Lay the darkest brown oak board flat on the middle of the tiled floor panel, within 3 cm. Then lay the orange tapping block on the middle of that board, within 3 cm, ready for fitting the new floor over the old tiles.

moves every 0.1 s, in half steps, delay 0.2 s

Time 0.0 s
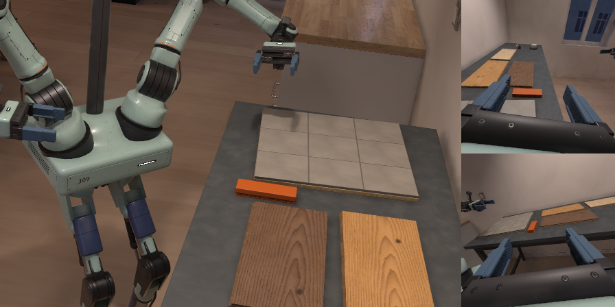C529 R412690609600507503503505400094e355637664 L542681698481513403403511520094e485646774

hold
R500494500e506492499 L500494500e501492494
R502478498e515474494 L502478498e502472486
R502458496e521454490 L502458496e503450478
R505444494498500500500e523440491 L505444494e501436474
R505440494e523438491 L505440494498500500500e499432472
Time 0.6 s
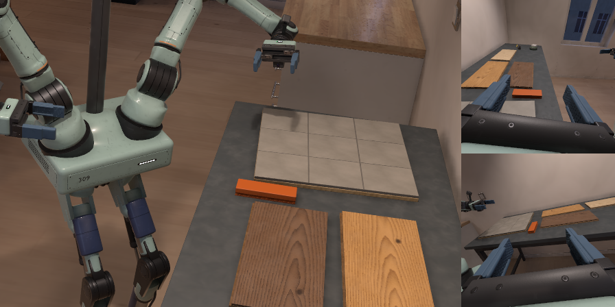C529 R412687609600507503503505400094e357633664 L542677698481513403403512520094e485642772

R502444496e523440491 L502444496e499434470
R498458502e524444487 L498456502500500500500e501440470
R497476506502500500500e524458485 L495476506e501452470
R497494506e517476488 L496494504e501472478
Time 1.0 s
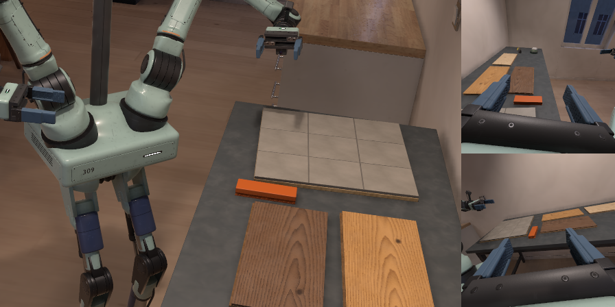C529 R412676609600507503503504400094e361622662 L542666698482512402403512520094e485630767

hold
hold
hold
hold
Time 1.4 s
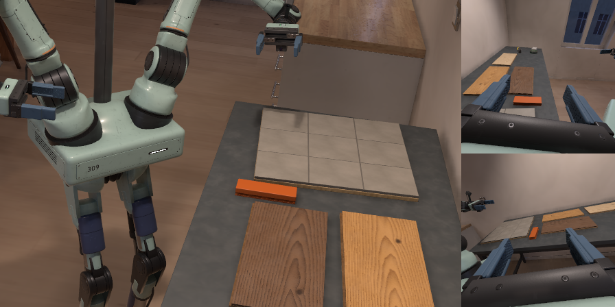C529 R412676609600507503503505400094e363619661 L542666698482512403403511520094e485627764

L507500491502500500496
L519500478504496498500
L531502459506490497489
L554504432509482493500
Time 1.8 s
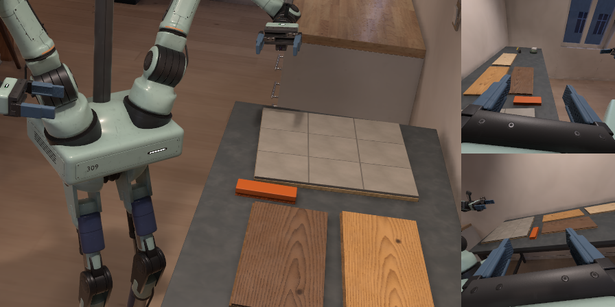C529 R412676609600507503503505400094e363619661 L542666698482513403403511520090e485627764

L573506410511476491492
L581510393513472491500
L580512386513470491491
L576514384513470491500
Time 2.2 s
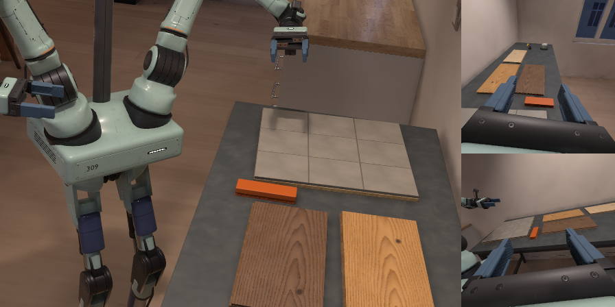C529 R412676609600507503503505400094e363619661 L552667685493519402402515510074e488624757

L572516385513470491492
L568514385511472493500
L562514382509472493492
L556514382507472495500
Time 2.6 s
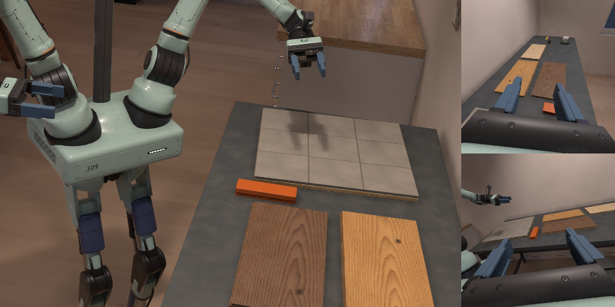C529 R412676609600507503503505400094e363619661 L566670661513528405402520492057e495621740

L548518379506472497492
L546524380504472498500
L542528378504474500491e512510381
L536534377504474502500e506516378
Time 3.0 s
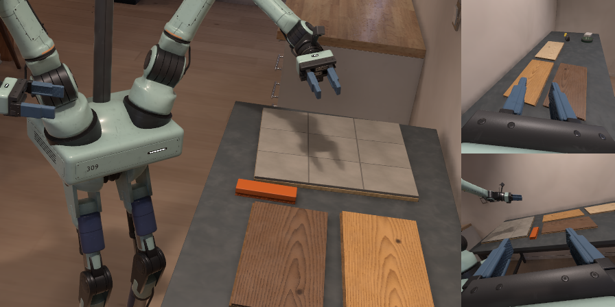C529 R412676609600507503503505400094e363619661 L575673640529531410405523477041e498620723

L529536374504474504492e502524377
L524546380503474506500
L523554386503474506491
L521562392503472508500
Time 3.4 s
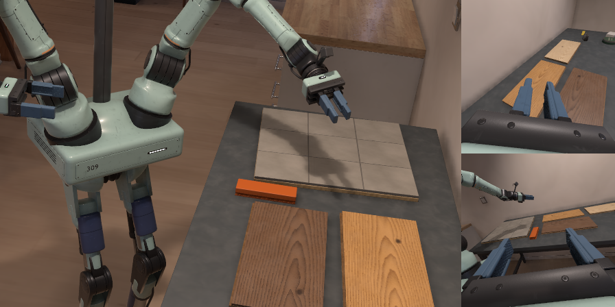C529 R412676609600507503503505400094e363619661 L580678620540534415409521465024e499623706

L518568393503472510493
L514576397502472514500
L511582401504472517495
L507590406504472519500
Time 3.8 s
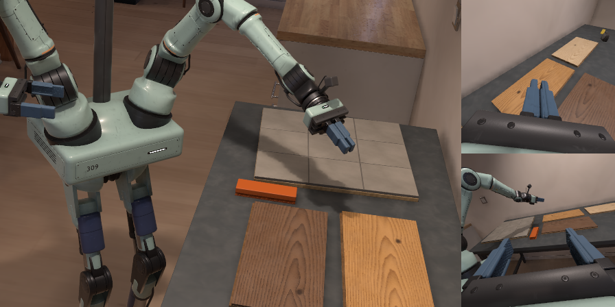C529 R412675609600507503503505400094e363619661 L583690600551539423414517451005e498631685

L502596410506474521500
L494602411506474521500
L488604414507474523500
L483606420509472525500
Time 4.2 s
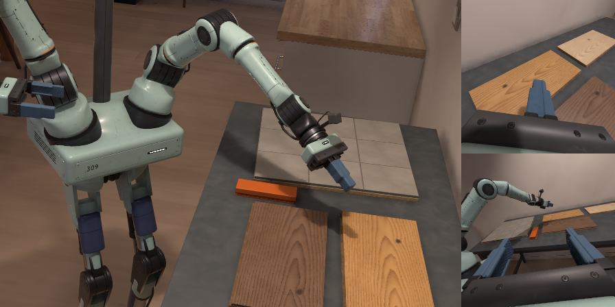C529 R412675609600507503503505400094e363619661 L583709581558549435423508437000e501649668

L484602428509474525500
L488588444508478521500
L490568463504484517500
L494538481503490510500
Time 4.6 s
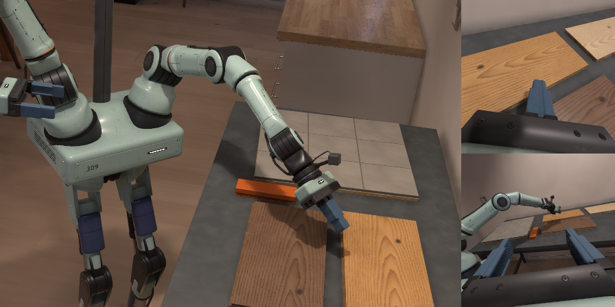C529 R412675609600507503503505400094e363619661 L580725568559560447432502427000e507664661

L497516492
hold
hold
hold
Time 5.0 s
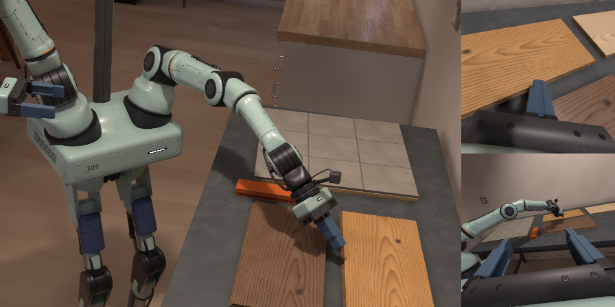C529 R412675609600507503503505400094e363619661 L579732565559565451436500423000e508680657

L498508502
L496516504
L494532503
L492542503
L480542502
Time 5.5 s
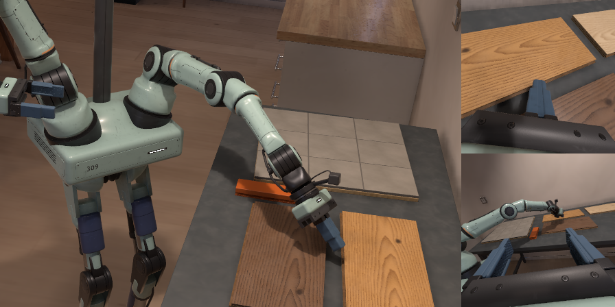C529 R412675609600507503503505400094e363619661 L579733565559565451436500423000e508679657

L464530502
L444514500
L426510497
L416510492
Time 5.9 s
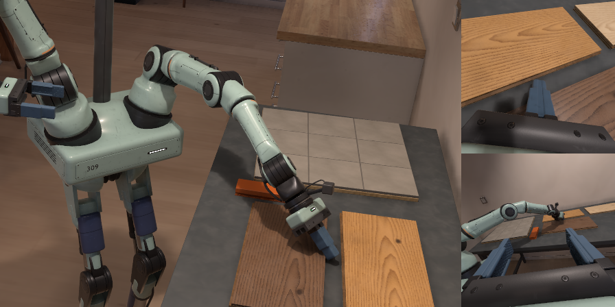C529 R412675609600507503503505400094e363619661 L575740566559564451436500423000e504676655

L416508494
L412510494e424468477
L410510494
L408510493
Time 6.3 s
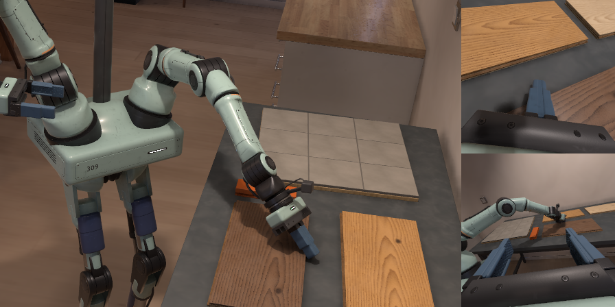C529 R412675609600507503503505400094e363619661 L563740565559564451436500423000e496670653

L406512493
L408512493
L408512493
L408512491
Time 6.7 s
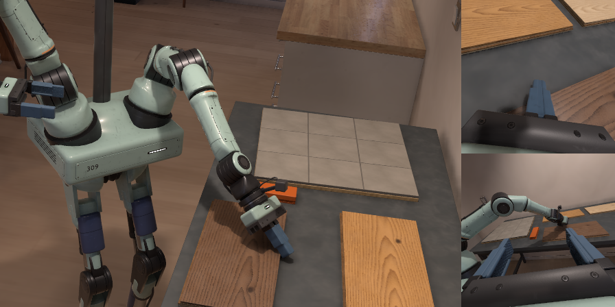C529 R412675609600507503503505400094e363619661 L549740565559564451436500423000e481665650

L410512492
L420512493
L434510496
L456510497
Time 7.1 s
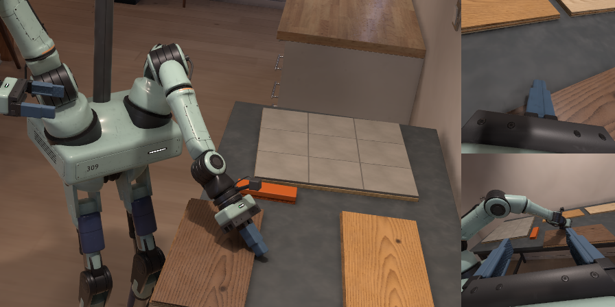C529 R412675609600507503503505400094e363619661 L534740564559564451437500423000e469663649

hold
hold
hold
L492486499504502498500
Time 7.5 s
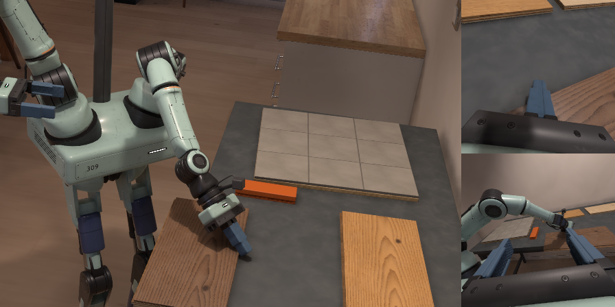C529 R412675609600507503503505400094e363619661 L526740564560564451437500423000e464662649

L492462499507504495514
L485440504512506487507
L477442511516508480500e468468514
L456462517521510472500e439484509
